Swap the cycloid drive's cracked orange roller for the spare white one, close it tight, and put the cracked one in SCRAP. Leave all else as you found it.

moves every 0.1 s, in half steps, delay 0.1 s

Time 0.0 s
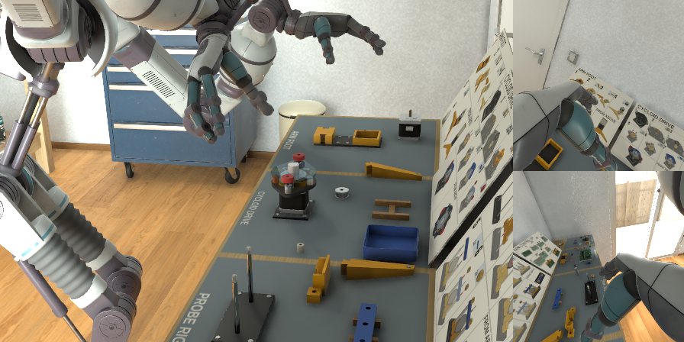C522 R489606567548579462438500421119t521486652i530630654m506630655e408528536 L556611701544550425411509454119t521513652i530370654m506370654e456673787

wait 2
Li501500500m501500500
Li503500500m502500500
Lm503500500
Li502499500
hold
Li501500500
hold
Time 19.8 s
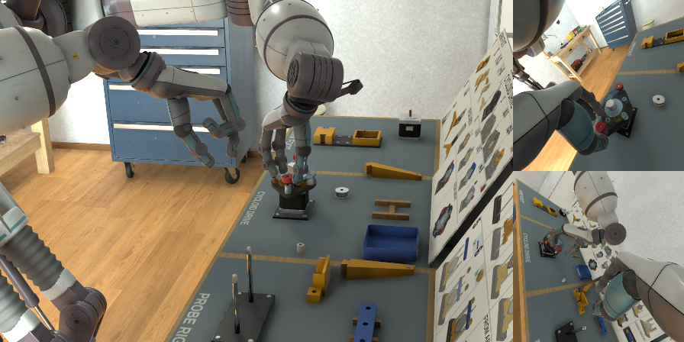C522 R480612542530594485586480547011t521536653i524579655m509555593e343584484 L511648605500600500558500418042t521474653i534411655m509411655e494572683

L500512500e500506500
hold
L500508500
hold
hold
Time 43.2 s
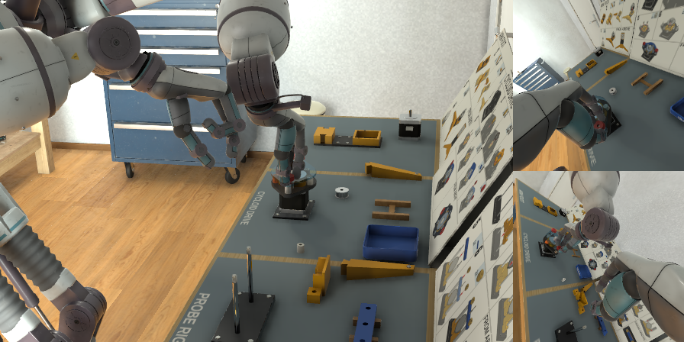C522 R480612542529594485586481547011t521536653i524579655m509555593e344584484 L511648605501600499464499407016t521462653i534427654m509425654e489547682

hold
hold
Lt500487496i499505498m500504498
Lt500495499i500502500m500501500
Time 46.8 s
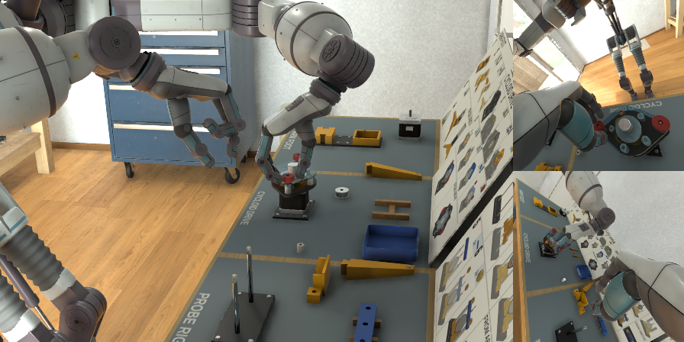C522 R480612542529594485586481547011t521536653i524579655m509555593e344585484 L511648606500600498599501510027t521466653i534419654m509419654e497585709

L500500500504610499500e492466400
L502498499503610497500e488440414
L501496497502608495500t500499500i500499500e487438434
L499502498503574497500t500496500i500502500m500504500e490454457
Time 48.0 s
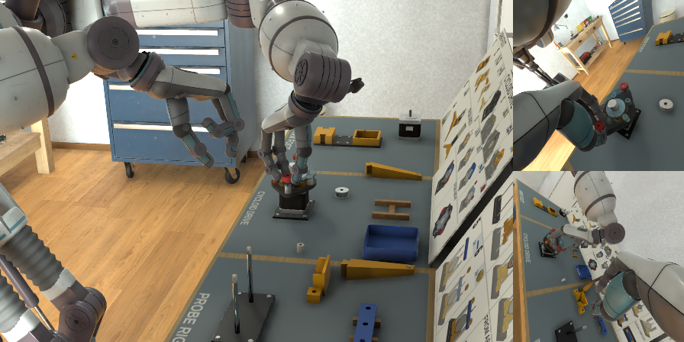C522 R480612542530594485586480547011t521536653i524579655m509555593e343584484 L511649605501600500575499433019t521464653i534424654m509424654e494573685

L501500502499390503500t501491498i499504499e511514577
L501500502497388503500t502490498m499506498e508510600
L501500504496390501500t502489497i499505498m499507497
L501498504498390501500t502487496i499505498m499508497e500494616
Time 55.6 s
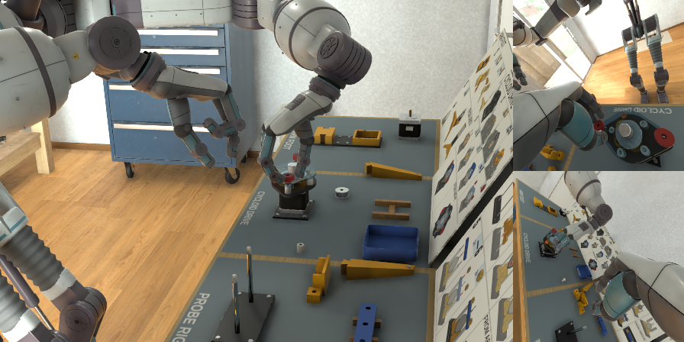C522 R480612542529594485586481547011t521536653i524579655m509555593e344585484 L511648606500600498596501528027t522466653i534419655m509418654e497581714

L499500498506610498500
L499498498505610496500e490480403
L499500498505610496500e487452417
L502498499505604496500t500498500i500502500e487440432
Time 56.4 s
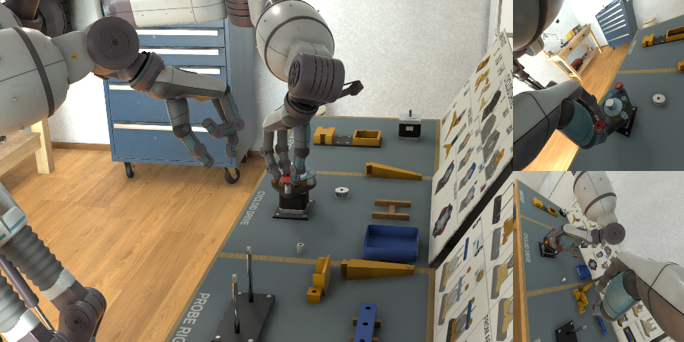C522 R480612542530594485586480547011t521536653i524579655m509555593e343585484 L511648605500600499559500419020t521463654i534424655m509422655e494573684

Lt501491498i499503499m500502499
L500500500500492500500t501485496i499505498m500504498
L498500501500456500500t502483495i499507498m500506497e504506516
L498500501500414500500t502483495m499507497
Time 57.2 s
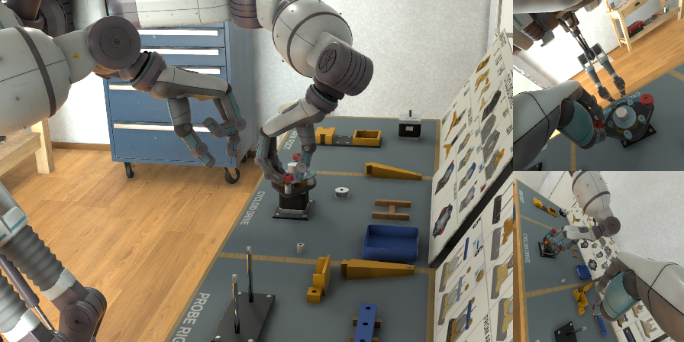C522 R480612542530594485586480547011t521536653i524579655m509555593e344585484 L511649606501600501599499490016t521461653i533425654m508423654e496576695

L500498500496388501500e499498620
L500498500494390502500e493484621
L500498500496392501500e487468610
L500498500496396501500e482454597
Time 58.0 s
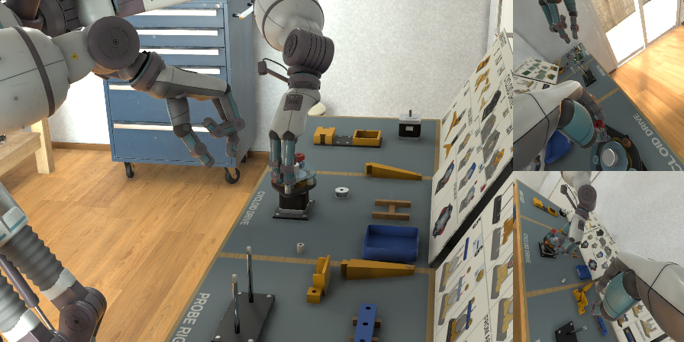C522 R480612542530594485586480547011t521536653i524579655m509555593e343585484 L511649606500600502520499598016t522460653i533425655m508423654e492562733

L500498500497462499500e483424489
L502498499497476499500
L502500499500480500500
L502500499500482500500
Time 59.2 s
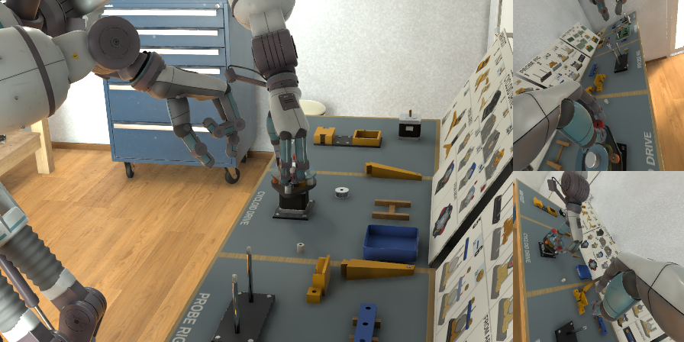C522 R480612542530594485586480547011t521536653i524579655m509555593e343584484 L511648605500600500466500594015t521460653i534426654m508423654e480521714

L499502503502472499500e511520528
L501500502500464500500
L503500503500460500500
L503500501500460500500
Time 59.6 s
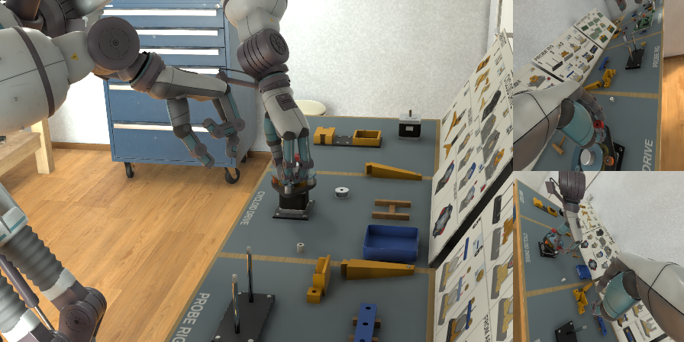C522 R480612542530594485586480547011t521536653i524579655m509555593e343584484 L511649605500600500446500584015t520460653i534426654m508423654e481522715

L500500500500462500500
L501500502502448499500e510518492
L503502501502424499500e508508460
L503500501502404499500e505500429
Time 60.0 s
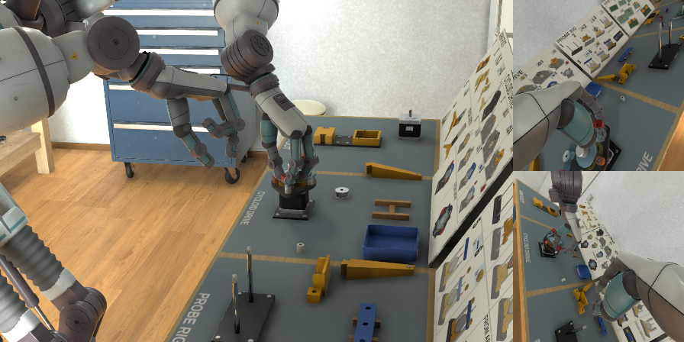C522 R480612542530594485586480547011t521536653i524579655m509555593e343585484 L511648605499600500419499559015t521460653i534425654m508423654e484529718

L503500501502394499500e502500405
L503502501504392499500e498500396
L501500502504394499500e513538416
L501500502504394499500e530586439
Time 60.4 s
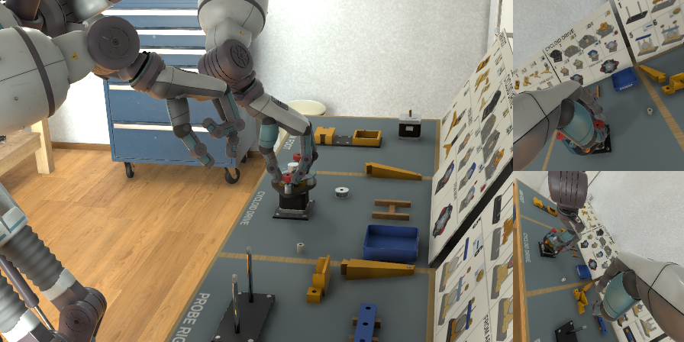C522 R480612542530594485586480547011t521536653i524579655m509555593e344585484 L511648605499600499401499484015t522461653i534426654m508424654e485530700

L501504504504394500500
L501504504504392500500
L499502503504392500500t500484495m500503499e500540427
L499502503503404501500e495522442
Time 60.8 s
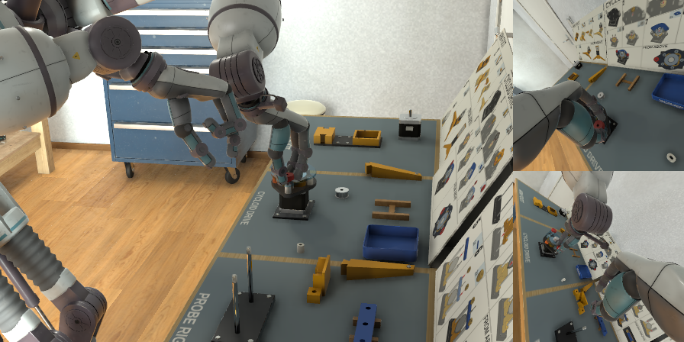C522 R480612542529594485586481547011t521536653i524579655m509555593e344585484 L511648605500600499444499417015t522462653i534427654m508425654e489545687

L499500503503446501500
L499500503503484501500
hold
hold
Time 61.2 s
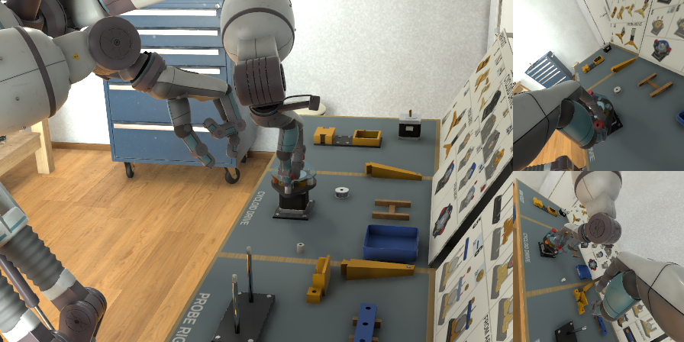C522 R480612542530594485586481547011t521536653i524579655m509555593e344584484 L511648605500600500476500403015t522461653i534427654m508424654e489548679

Lt500481494i498509497m500505498
L501502502t501476492i497511496m500508497
L501500502i497512495m500508496
Lt501475491i497513495m500510496
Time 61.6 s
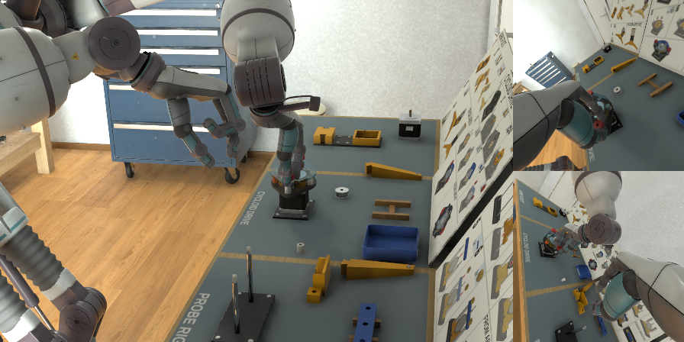C522 R480612542530594485586480547011t521536653i524579655m509555593e343584484 L511648605500600500476500403015t522461653i534427654m508424654e489548679

L501496502
hold
L499496503
L499496503
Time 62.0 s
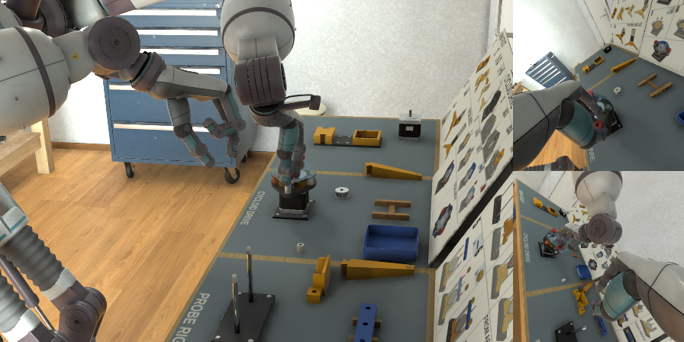C522 R480612542530594485586480547011t521536653i524579655m509555593e343584484 L511648605500600500475500403014t521461653i533427654m509424654e489548679

hold
hold
hold
L501496502
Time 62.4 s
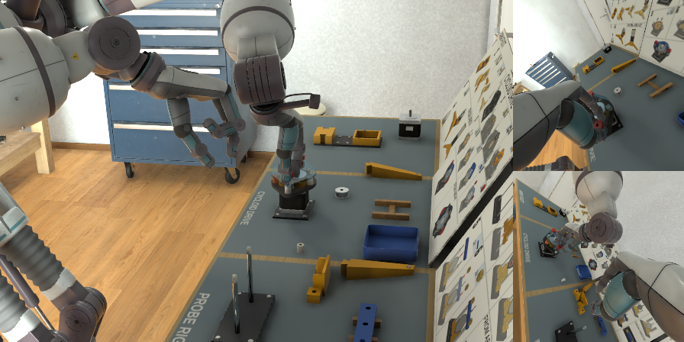C522 R480612542530594485586480547011t521536653i524579655m509555593e343584484 L511647605500600500475500403014t521461653i533427654m509424654e489547679

L501494502
L501490502
L501490502
L500494500
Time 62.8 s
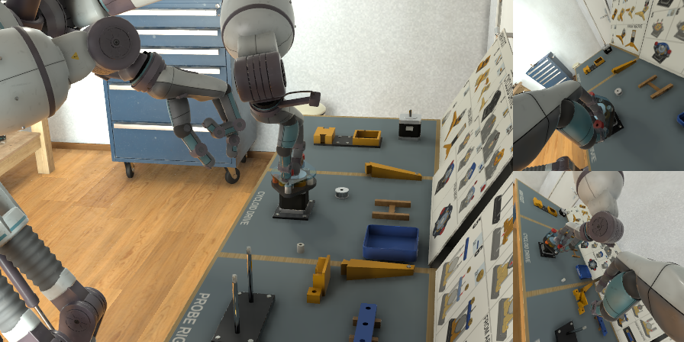C522 R480612542530594485586480547011t521536653i524579655m509555593e343584484 L511646605500600501475501403014t521460653i533427654m509424654e488547679

L499498498
L499496496500502500500
L498490494500508500500
L492486484500524500500
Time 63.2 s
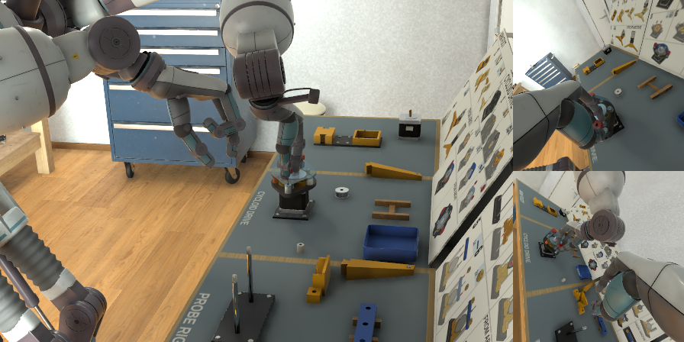C522 R480612542530594485586480547011t521536653i524579655m509555593e343584484 L511645605500600500474500403014t520460652i533428654m509423655e488546679

L484484470498542501500e489472494
L473488453498566501500t503476493i498512496m500513495e486466491
L466492440499586498500e486468492
L464504439499596498500e493478505
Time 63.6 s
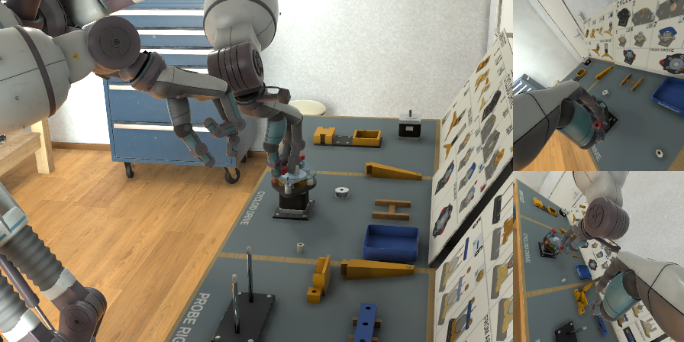C522 R480612542530594485586480547011t521536653i524579655m509555593e343584484 L507642597499600500439500421014t520460653i533428654m509423655e486541678

L469516448498600501500e500486523
L479538463498600501500t504476491m499513494e521526550
L488558479498600501500e535554574
L494572490496600501500e533552586
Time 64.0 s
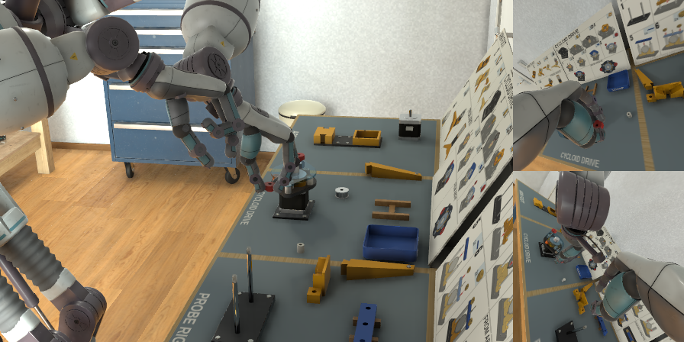C522 R480612542530594485586480547011t521536653i524579655m509555593e343585484 L501647586500600502401500483014t520460653i534428654m509422655e487540682

L496578495494600502500t504476492e529556585
L495574498494592502500e531578591
L497566499496578500500e523576577
L498558501496554501500e514556548
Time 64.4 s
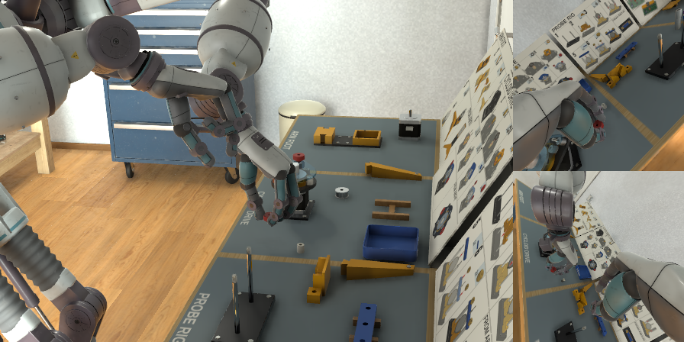C522 R480612542530594485586480547011t521536653i524579655m509555593e343585484 L500661585500600502411499545014t520460653i534428654m509423655e493553698

L500540500496530501500e507532523
L498528501496514501500e504520516
L500516500
hold
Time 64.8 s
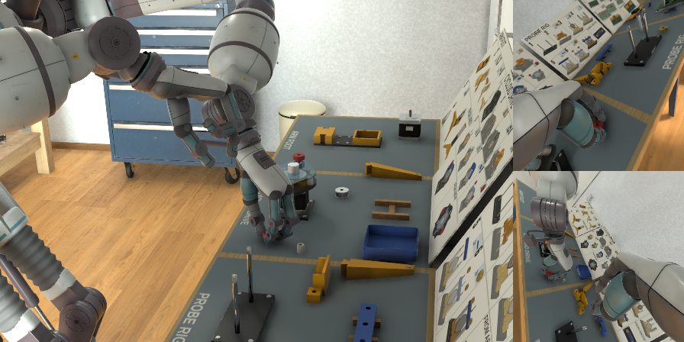C522 R480612542530594485586480547011t521536653i524579655m509555593e343584484 L500671585501600500427500569014t520460653i534428654m509423655e495561704

hold
Lt504475491i498510496
hold
hold
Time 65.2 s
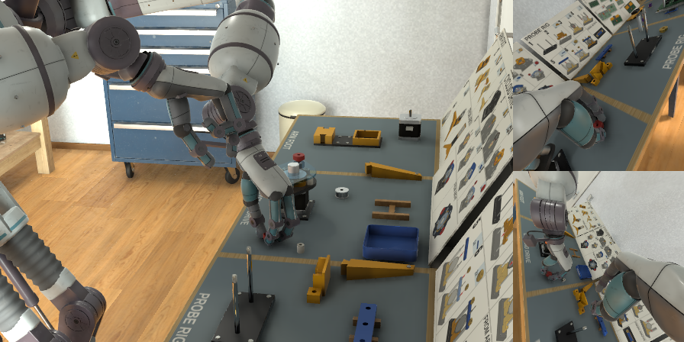C522 R480612542530594485586480547011t521536653i524579655m509555593e343584484 L500671585500600500427500568014t520460653i534428654m509423655e495562704

Lt502487496i499505498m500506497
Lt500501500i500501500m500501500
Li499500500m500499500
Lt500501500i499500500
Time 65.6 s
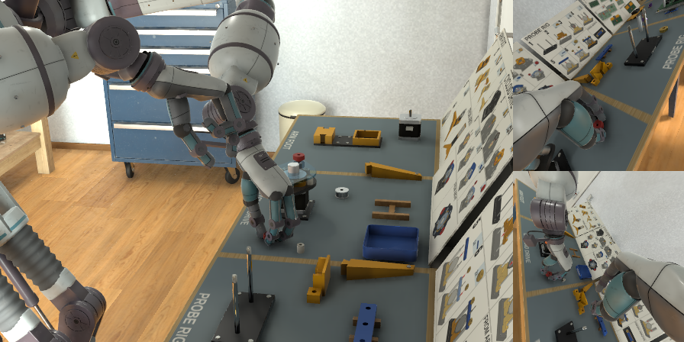C522 R480612542530594485586480547011t521536653i524579655m509555593e343584484 L500671585500600500427500568016t520461653i534427654m509422655e495562704

Li500499500m500499500
Lt500501500i500499500m500499500
Lt500505500i500495500m500495500
Lt501510500i500489500m500491500
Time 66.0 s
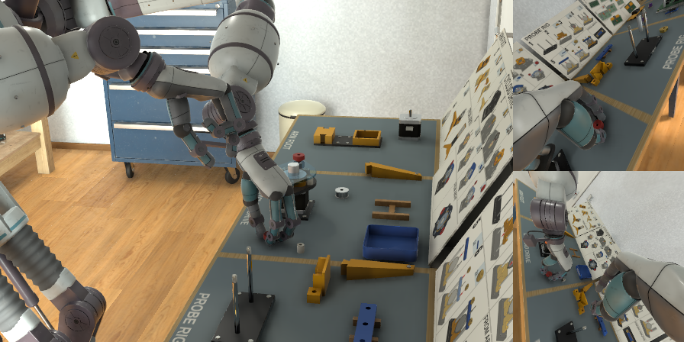C522 R480612542530594485586480547011t521536653i524579655m509555593e343584484 L500671585500600500427500568019t520462653i534425654m509420655e495562704

Lt501514500i500485500m500487499
Lt501514500i500490500m500488499
L500500500t501510500i500496500
Lm500501500
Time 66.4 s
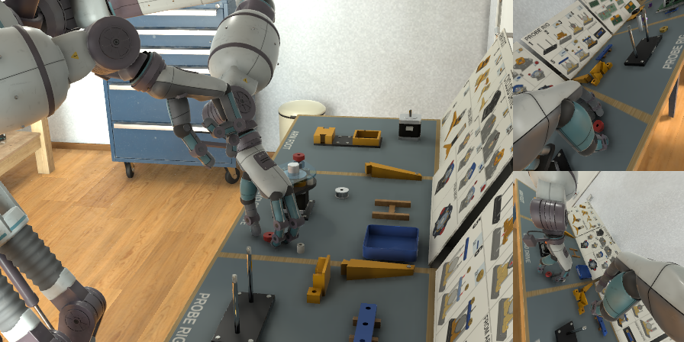C522 R480612542530594485586480547011t521536653i524579655m509555593e343584484 L500672585500600500427500568047t521476653i534411654m509406654e495562704

L500498500t500493500i499501500m500502500
L500490500t501480497i499506499m500506499
L500482500t502472495i499510498m500509498
L500470500500506500500t499503501i500498501m500500501
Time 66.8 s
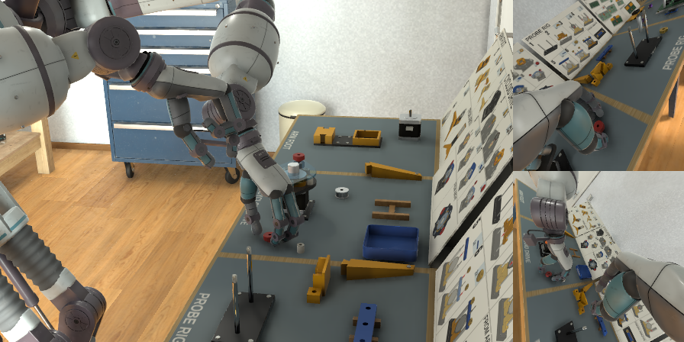C522 R480612542530594485586480547011t521536653i524579655m509555593e343584484 L500670585500600500427500568033t522465651i533415654m509410653e495561704

L501460502500516500500m500499502e494460511
L502448506500536500500
L502442510501556502500
L503444507501556502500e477420519
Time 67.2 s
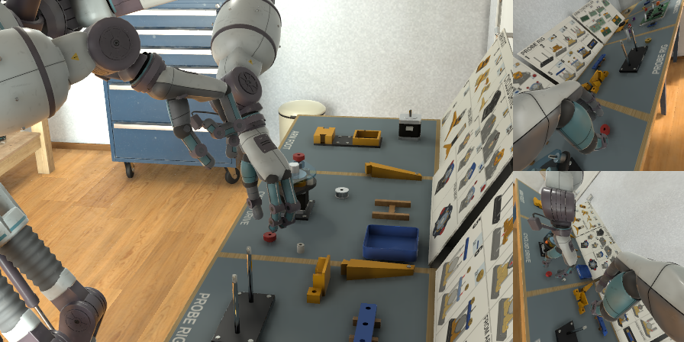C522 R480612542530594485586480547011t521536653i524579655m509555593e343585484 L500661586500600500442500581041t521472653i533411655m509411655e494553708

L504460505499544503500e474418493
L503472503499536503500e474426482
L505474502500534500500e488468502
L503476503500534500500e509526535
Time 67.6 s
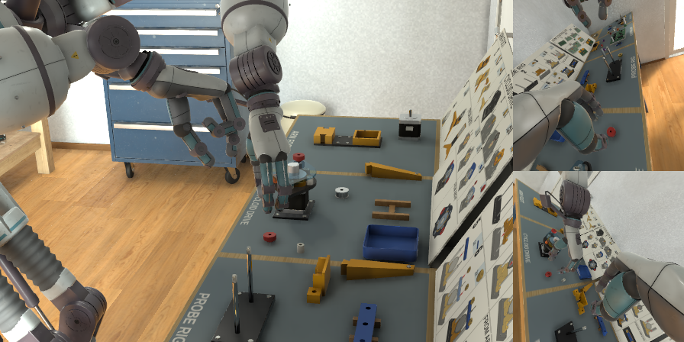C522 R480612542530594485586480547011t521536653i524579655m509555593e343584484 L501652587500600500472500596042t521473653i533411655m509411655e488537708

L502474506500534500500e523572560
L506472510498538501500e529608568
Re503504501 L506474515499546503500e528632566
L508472514501550502500e521630548
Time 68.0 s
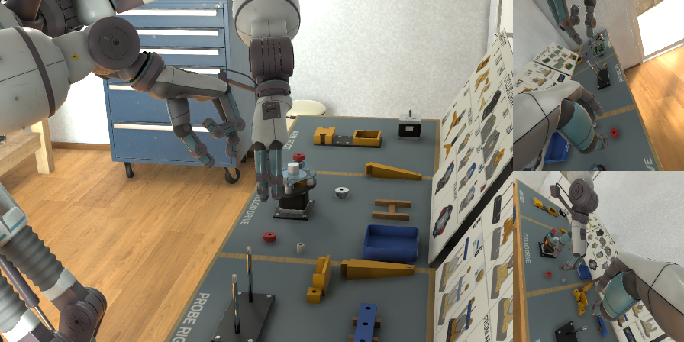C522 R480612542530594485586480547011t521536653i524579655m509555593e343585484 L501647589501600500499500600042t521473653i533411655m509411655e492549718

L508472514501552502500e513620529
L510478526501560502500e509598507
L515484539501570502500e505568496
L519484550502578499500e505544479
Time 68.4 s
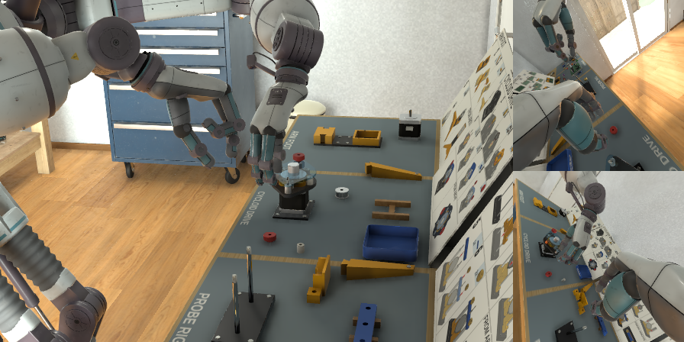C522 R480612542530594485586480547011t521536653i524579655m509555593e343585484 L503641594500600500541500591042t521473653i533411655m509411655e495574725

L523488560502588499500e505532468
L525490565503596501500e506520455
L527492569504598500500e506504448
L527492569506600500500e504480445
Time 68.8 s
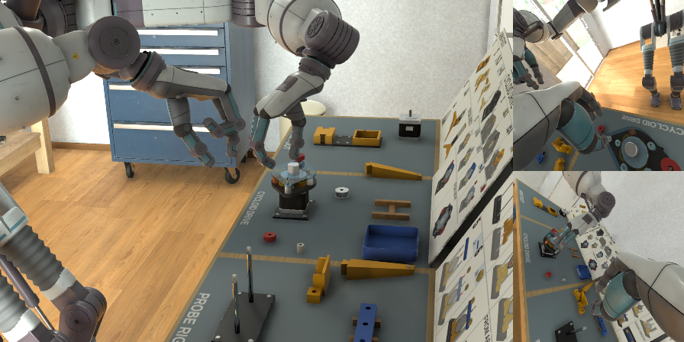C522 R480612542530594485586481547011t521536653i524579655m509555593e344585484 L508638607500600498589501545042t521473653i533411655m509411655e496582721

L525490570506600498500e504470449
L525488570506600498500e501456459
L526490572507600497500e496414463
L526490567507596497500e488382470
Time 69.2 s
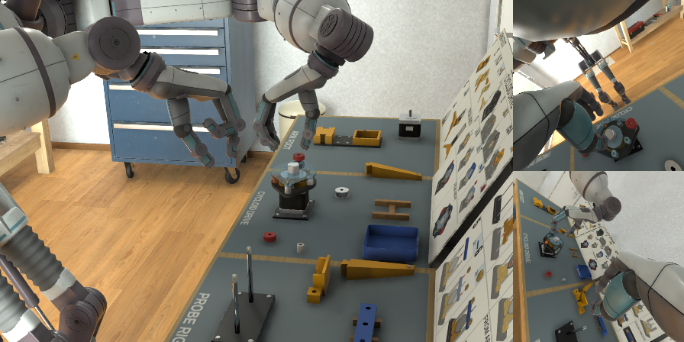C522 R480612542530594485586481547011t521536653i524579655m509555593e344585484 L513636622499600497596500472042t521473653i533411655m509411655e496577713

L522492562506586498500e486396482
L518500553506572498500e487426494
L514510537505548496500e492460497
L510516520503526497500e497486499
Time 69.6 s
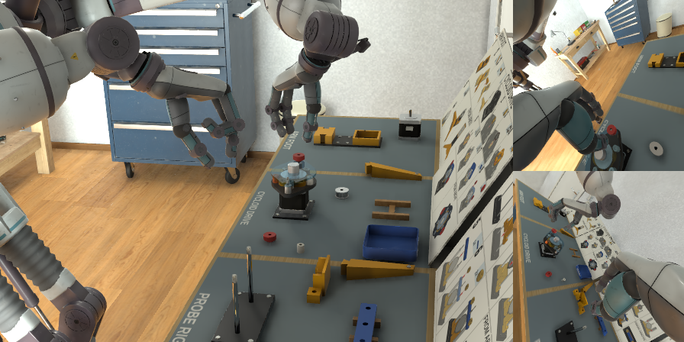C522 R480612542530594485586480547011t521536653i524579655m509555593e343585484 L517635634499600499564500423042t521473653i533411655m509411655e494557711

L505518509
L503512503
L500508500502502499500
L500502500
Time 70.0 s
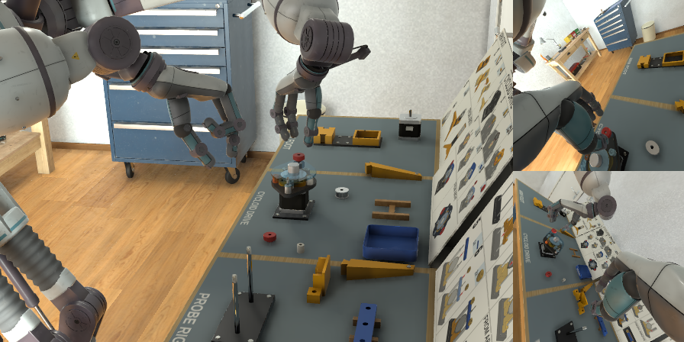C522 R480612542530594485586480547011t521536653i524579655m509555593e344585484 L518639636500600499558500419042t521473653i533411655m509411655e494556711

hold
hold
L500500500
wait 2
L500502500
L499506498
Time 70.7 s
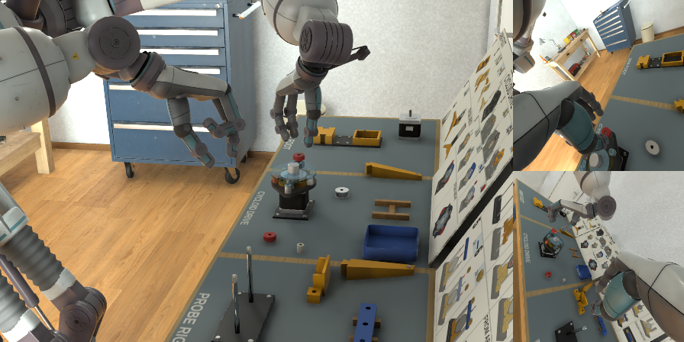C522 R480612542530594485586480547011t521536653i524579655m509555593e344585484 L518639636500600500558500418042t521473653i533411655m509411655e494556711

L499516498
L499524496
L499532496
L500532496e503512490
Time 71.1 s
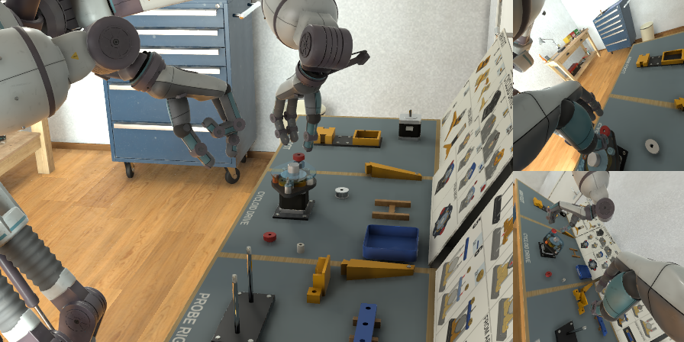C522 R480612542530594485586480547011t521536653i524579655m509555593e343585484 L518642636500600500558500418042t521473653i533411655m509411655e494558710

L501528497
L499518498
L498512501
L500508500
